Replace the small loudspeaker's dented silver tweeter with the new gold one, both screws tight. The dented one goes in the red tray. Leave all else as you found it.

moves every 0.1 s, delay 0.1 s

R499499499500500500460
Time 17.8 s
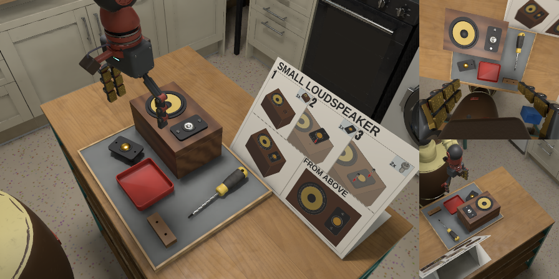C548 R461632389502600500575498434132e386519339

R506502499500500500460
R515508499500501500460
R529516499500502500500
R541523499500503500500
R549527498500503499460
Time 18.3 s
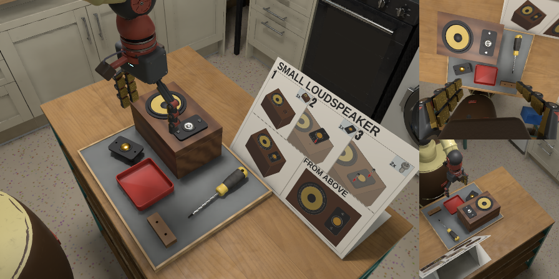C548 R469637389501600499574498432123e392521342

R552528498501503499460
R552528499501503499460
R551528499500503498460
R547532498500502498460
R542536498500502498460
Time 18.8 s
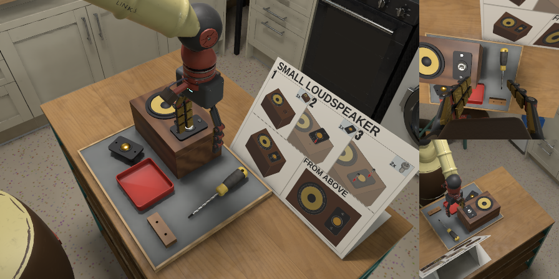C548 R496652389501600499570499428087e417530351

R537541498500503498500
R534544500500503498500
R528540499501503499500
R521531499
R512520499500501498500
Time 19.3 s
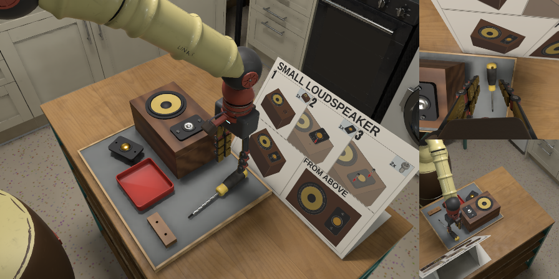C548 R515674389501600500566499425050e438546357

R504514499
R500509500
R499506500
R500503500
R500501500
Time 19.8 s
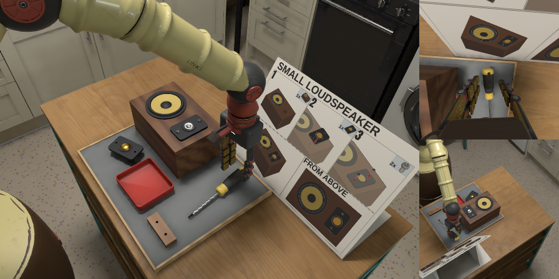C548 R517681389502600499566498425050e442551358

hold
hold
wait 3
R497498499
R497497499
hold
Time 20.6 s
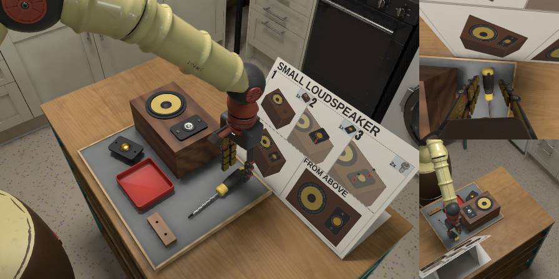C548 R517681389502600499566498425050e443551358

R498497500
hold
hold
R500504500500501500500
R500511501
R499516500
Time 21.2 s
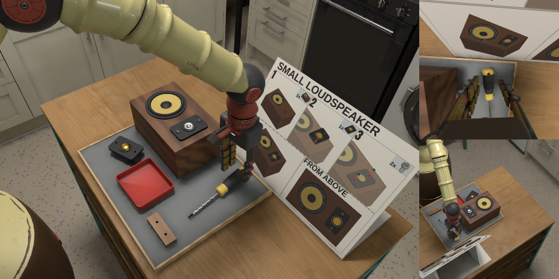C548 R517682389502600499565498424050e443551358

R499515500
R498512500
R497509500
R497505500
hold
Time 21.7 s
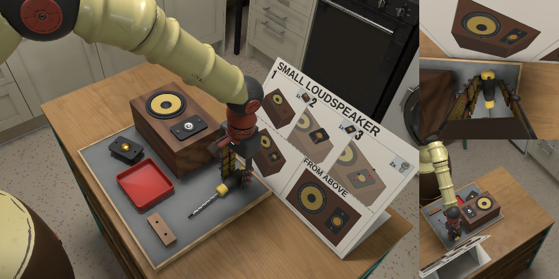C548 R517690389502600499565498424050e446555360

hold
R499498500500500500479
hold
hold
hold
hold
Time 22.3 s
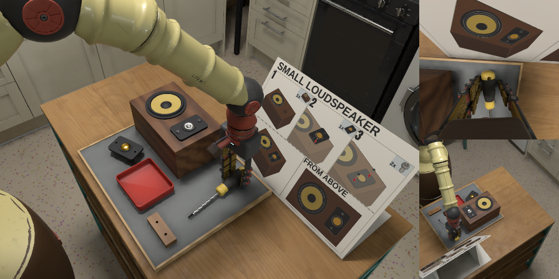C548 R517690389502600499565498424040e446556360

hold
R499498499500500500493
hold
hold
hold
R498487499503500497500
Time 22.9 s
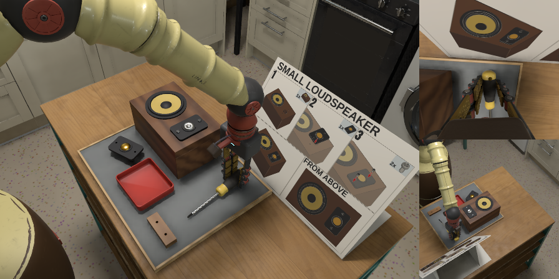C548 R517690389502600499565498424033e446556360

R498476499506499494500
R497467498509495491500
R496468498511491489500
R497469500513489489500
R498470501514488489500
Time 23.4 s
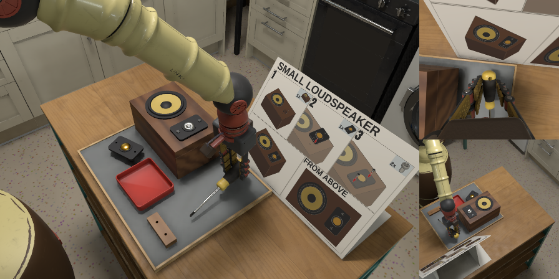C548 R516680388514598512570499428032e437546353

R499472499514488489500
R499474498515489489500
R497475498516490490500
R496476498517491490500
R496477498518493489500
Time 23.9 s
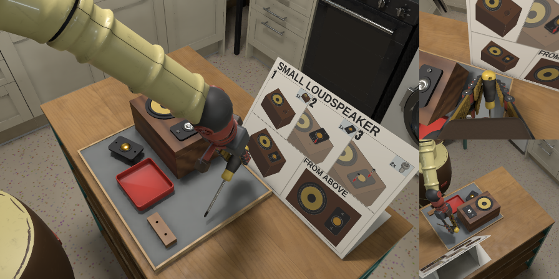C548 R516668386527588540582500443032e425539342

R497479498519495489500
R497482498519497490500
R498484498519498490500
R498487498520499489500
R498489498520500489500
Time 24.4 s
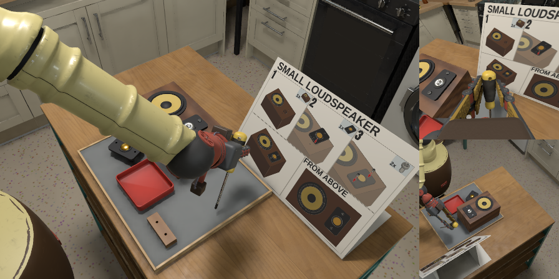C548 R515661385538564567587501450032e417544334

R497493498517500491500
R497497498513500493500
R497503498
R498507499
R498505500
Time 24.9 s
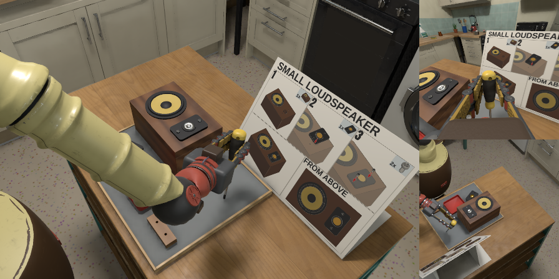C548 R515661384545539580587502451032e418552330

R497505499500500500500
hold
hold
R495504497492500505500
R493504494485499508500
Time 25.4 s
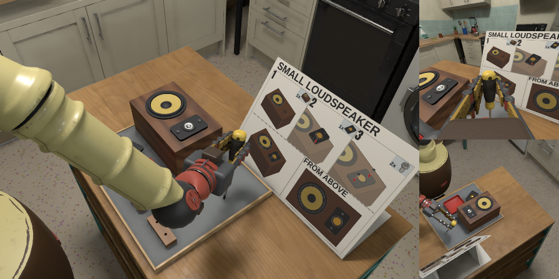C548 R515661384545538581587502450032e419553330

R492504492480499510500
R493504491480500510504
R494505491480500510500
R494506491480500510500
R494507491480500510500
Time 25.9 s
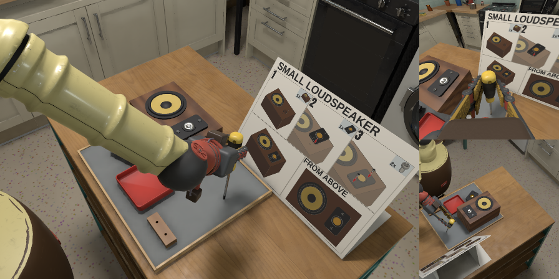C548 R513658381537565566587501451033e415542332

R493507491481500510500
R493507491481500509500
R493508491481500509500
R493508492481500510500
R493508492480500510500
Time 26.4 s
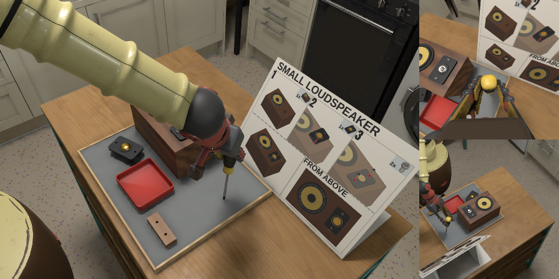C548 R511657377524588542587500451032e417534337

R493508491480501510500
R493508491481501510500
R493508490481500510500
R493509490482500509490
R495508493487500506500
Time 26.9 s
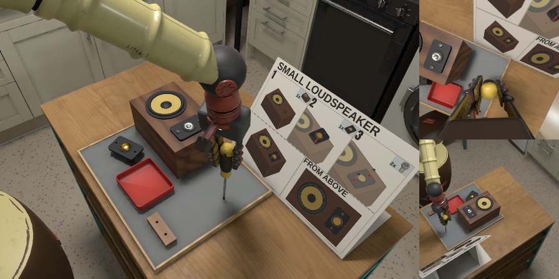C548 R509656374508599511587499451031e423534344

R497507497494501503500
hold
hold
hold
hold
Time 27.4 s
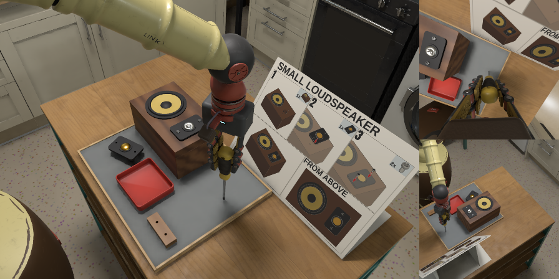C548 R509656373503600501587498451031e426536347

R497500498
R497492499499501501500
R495481501500509501500
R493471505500519500500
R488469510500534500500
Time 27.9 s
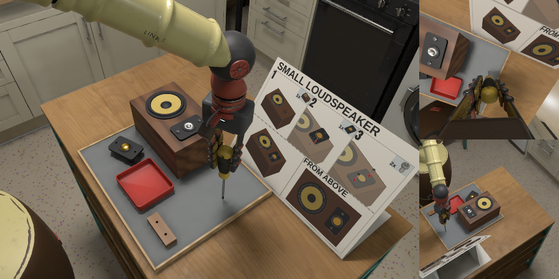C548 R508654373502600500585499447031e424535347

R484471514500545500500
R482473517500551500500
R483472518500553500500
R483472517500554500500
R483471516500553501500
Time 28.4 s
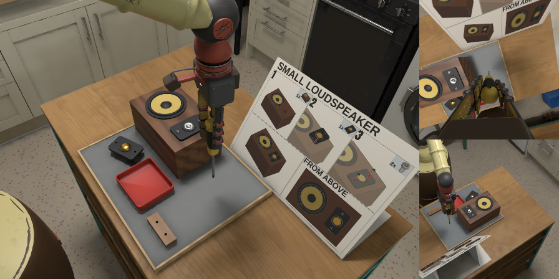C548 R500639383502600498523498403031e415529347

R483472517501553501500
R484472517501553500500
R482474518500554500500
R481475519500554500500
R480479520500553500500
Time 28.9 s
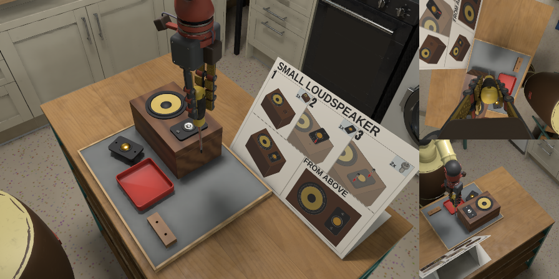C548 R494626395500600498433498426031e407525347

R480483521501553500500
R478488523501553500500
R478491523501552500500
R481494519500543501500
R486496514501531501500
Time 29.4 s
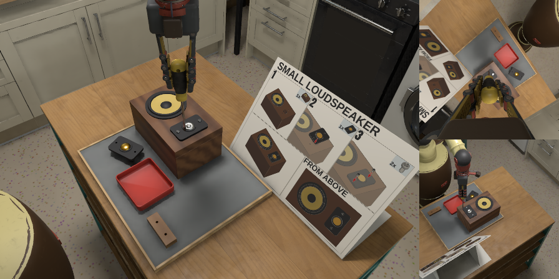C548 R487618407499600498401499511031e400523348

R492502507501517500500
R496508502
R499509500
R500506500
R500502499
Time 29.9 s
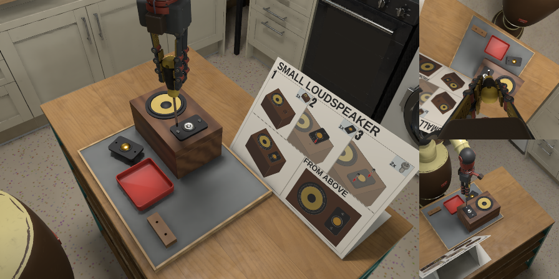C548 R484621411498600499408498539031e400523349

hold
hold
R499499499
hold
hold
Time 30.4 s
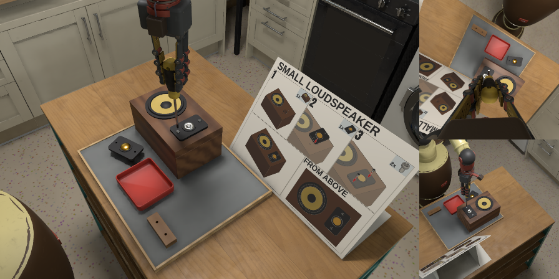C548 R484622411498600500408499539031e400523350

hold
hold
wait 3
R500498498
hold
hold
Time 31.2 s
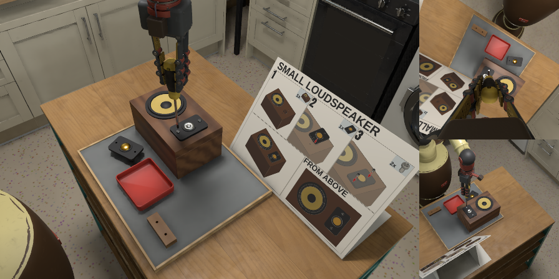C548 R484622410498600500408498539031e400523350

hold
R498501499
R498503499500501500500
R498505499
R499506499
R500506499
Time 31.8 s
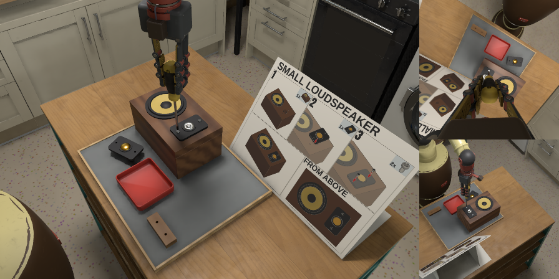C548 R484623410498600499408498540031e400524350

R500504499
hold
hold
hold
R500500500
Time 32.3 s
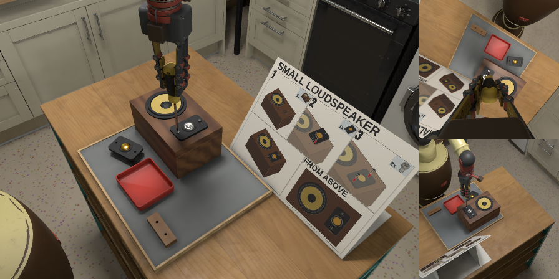C548 R484625410498600500408498540031e401524350

R499497500
hold
hold
R499500498
R499503499
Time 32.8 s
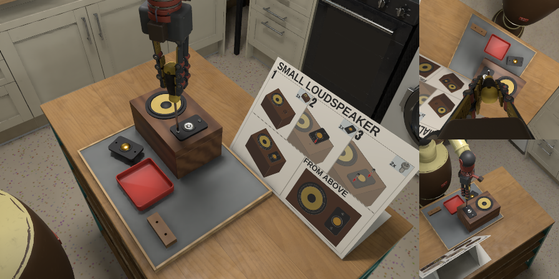C548 R484624411498600499408498540031e400524350

hold
R499501499
hold
hold
R500501498500475500500
R500501498500450500500
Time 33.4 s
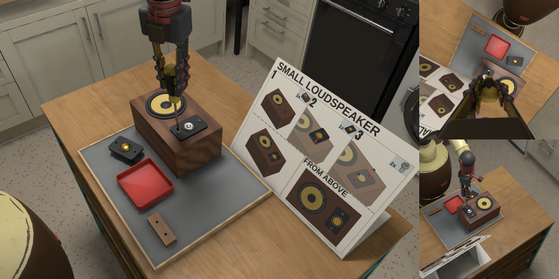C548 R484625411498600500408499540031e401524350

R500501498500438500500
R500501498500437500500
R500501498500437500500
R500501499500437499500
R500500499500438499500
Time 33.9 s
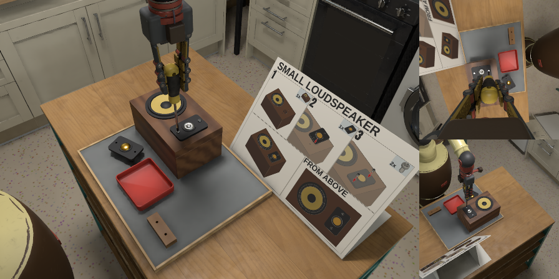C548 R481625411499600498417498444031e401524350

R501500500500437499500
R501500500500436500500
R501500500500437500500
R500500500501438500500
R499500500501437499500
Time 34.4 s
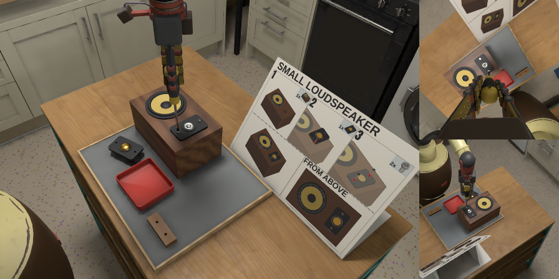C548 R479625408501600498514497401031e402524351

R499500500501437499500
R499500501501437500500
R499500501501437500500
R499500501501437500500
R498500500501438500500
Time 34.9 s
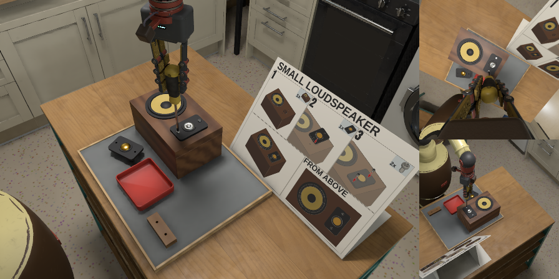C548 R480625405502600500595498470031e402524351

R498500500501438500500
R498500500501437500500
R498500499501437500500
R498500499501437500500
R498500499500442500500
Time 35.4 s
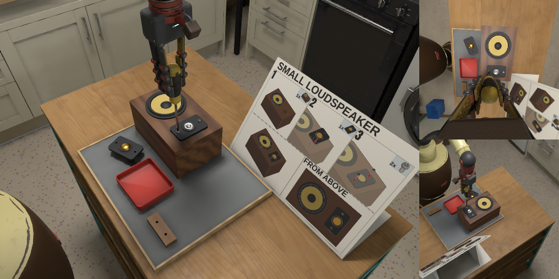C548 R484625405500600502569498573031e401524351

R498496499500462500500
R499493499500489500500
R499492499501521500500
R499494499501545500500
R500497499500557500500
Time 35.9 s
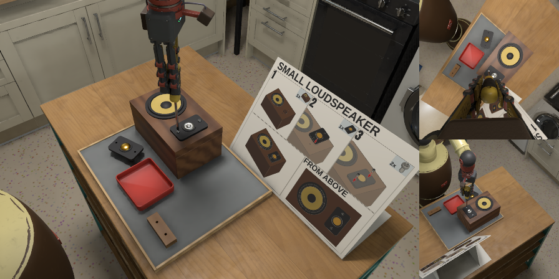C548 R485624406500600502533498595031e401524350

R501498499500559500500
R500499499500559500500
R499499499500559500500
R499498499500559500500
R499498498500560500500
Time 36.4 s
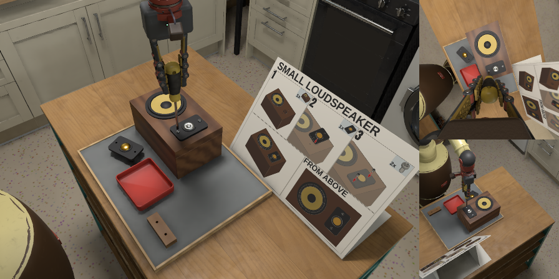C548 R482624405502600502598498520031e401524350

R500498498500560500500
R500498498500559500500
R499498499500559500500
R499498499501560500500
R498498498501560500500
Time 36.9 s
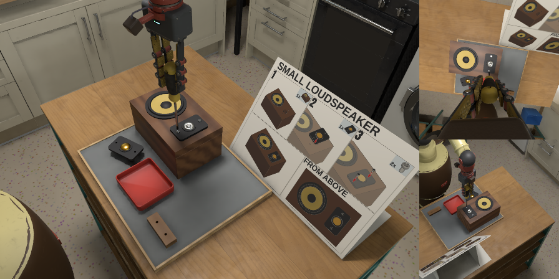C548 R479623407502600499564498423031e401524350

R499498498500559500500
R499499498500559500500
R499500499500560500500
R498500499500560500500
R498499499500559500500
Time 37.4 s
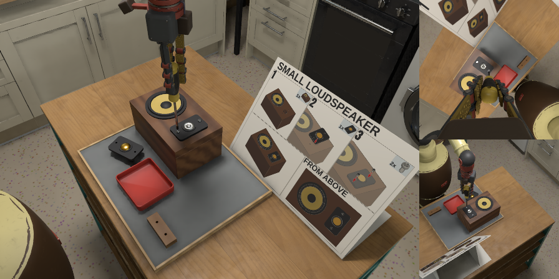C548 R479624410501600498463498407031e401524350

R498499499500559500500
R499499499500560500500
R499499500500560500500
R499499500500556499500
R499502500500536499500
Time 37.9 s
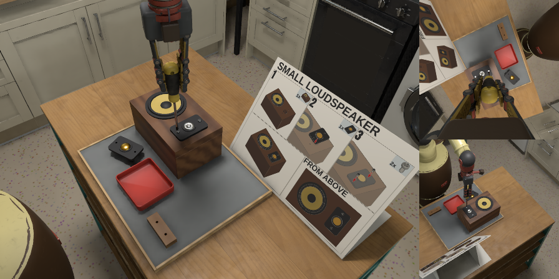C548 R482624411498600498401498488031e401524350

R499504499
hold
hold
R500501498500476500500
R500500498500452500500
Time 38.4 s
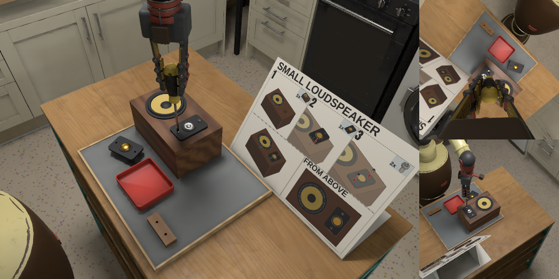C548 R483625411498600499402499519031e401524350

R500500498500441500500
R500500499500440500500
R501500499500440500500
R501500500500439500500
R500500500500439500500
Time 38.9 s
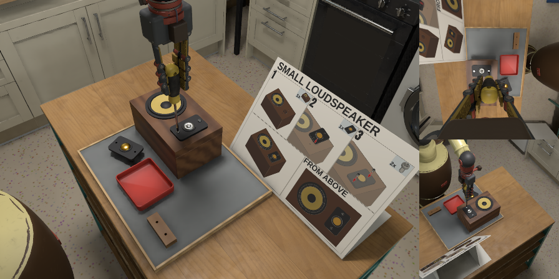C548 R480625411499600498427498431031e401524350

R500500500501439499500
R500500500501439500500
R500500500501439500500
R499500501501440500500
R499500501501440500500
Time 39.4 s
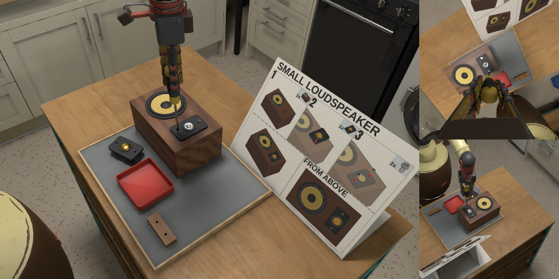C548 R479625408501600498526498404031e402524351

R499500501501439500500
R498500501501439500500
R498500500501439500500
R498500500501439500500
R498500499501440501500
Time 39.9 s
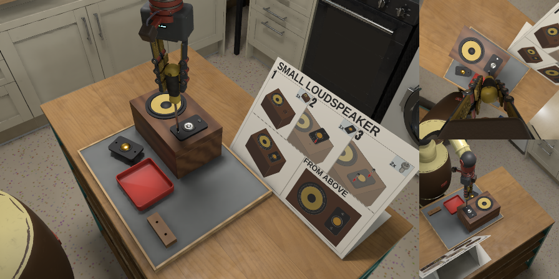C548 R481625405502600500597498477031e402524351

R498500500501440500500
R497500499501439500500
R497500499501439500500
R498500499501439501500
R498499499501443501500
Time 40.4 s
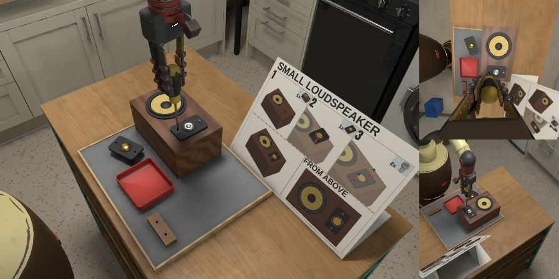C548 R484625405501600502567498574031e401524351

R498496499501463501500
R498492500501489500500
R498492500501521500500
R499495499500545500500
R500498499500557500500
